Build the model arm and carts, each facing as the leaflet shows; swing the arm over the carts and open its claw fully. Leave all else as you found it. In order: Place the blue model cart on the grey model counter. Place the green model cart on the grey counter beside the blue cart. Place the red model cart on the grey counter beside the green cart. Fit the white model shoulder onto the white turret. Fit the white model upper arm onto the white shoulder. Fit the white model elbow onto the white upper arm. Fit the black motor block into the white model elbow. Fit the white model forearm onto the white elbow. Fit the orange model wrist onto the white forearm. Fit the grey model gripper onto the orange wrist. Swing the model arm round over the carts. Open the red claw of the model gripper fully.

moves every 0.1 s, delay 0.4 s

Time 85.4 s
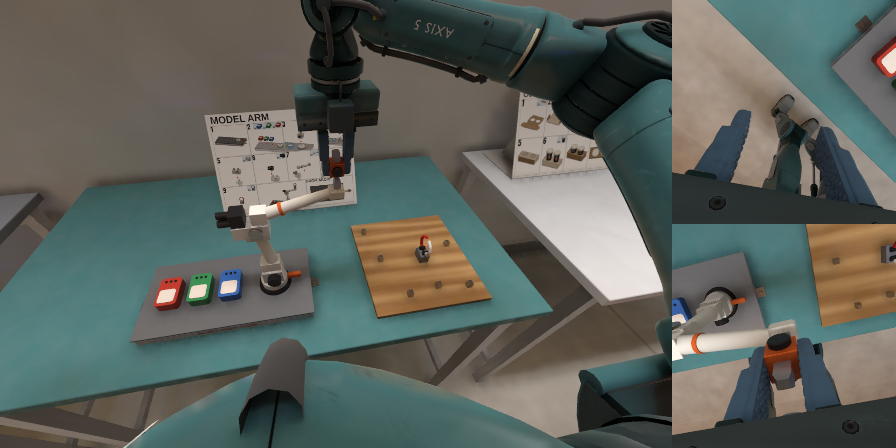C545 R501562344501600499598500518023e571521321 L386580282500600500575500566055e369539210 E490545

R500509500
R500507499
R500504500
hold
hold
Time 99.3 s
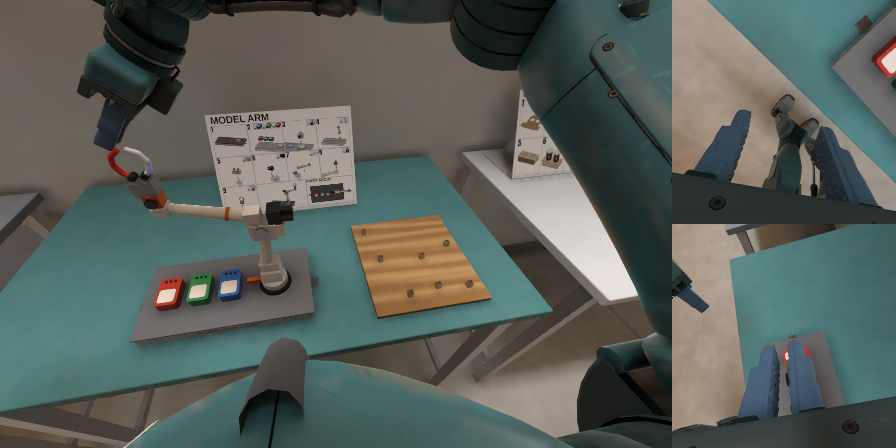C545 R426541331433574491486500599005e533501310 L386580282500600500575500566055e369539210 E490545

hold
R499504502
R499508503
R499510503499500500500
R499509502
R496507501
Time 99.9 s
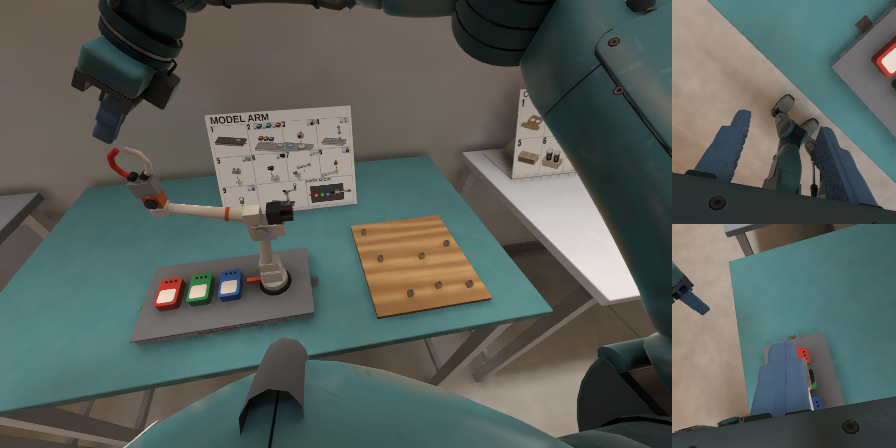C545 R426540331433574491487500599000e533500310 L386580282500600500575500566055e369539210 E490545

R492506499
R488505498
R486506498
R485506499
R485506498
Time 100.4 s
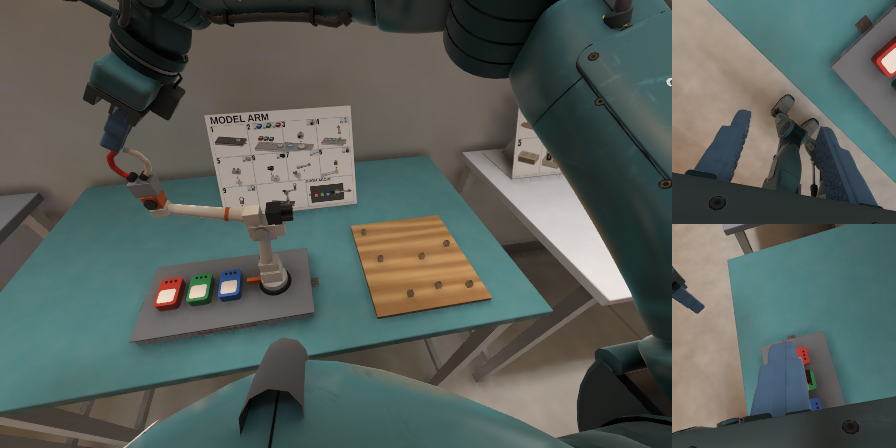C545 R425544332433573490486501599000e532503311 L386580282500600500575500566055e369539210 E490545

R486507498
R487508498
R489508498
R491507499
R494506500
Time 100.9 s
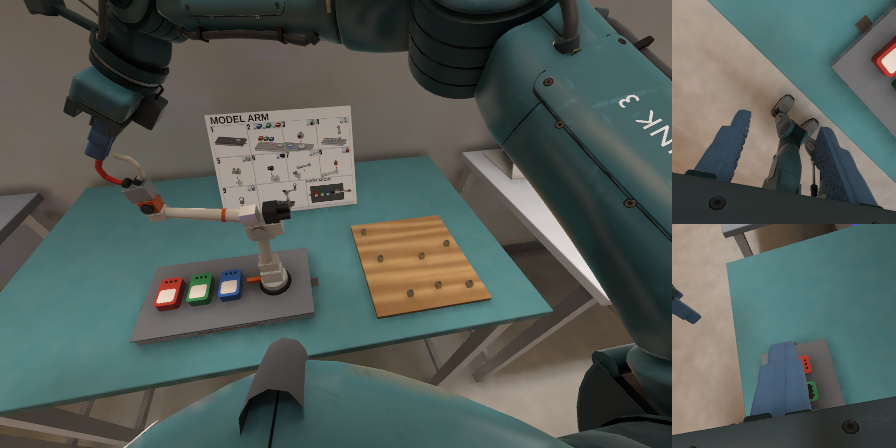C545 R418547332433574490486501599000e524506309 L386580282500600500575500566055e369539210 E490545

R496506500
R497505500
R497504500
hold
hold
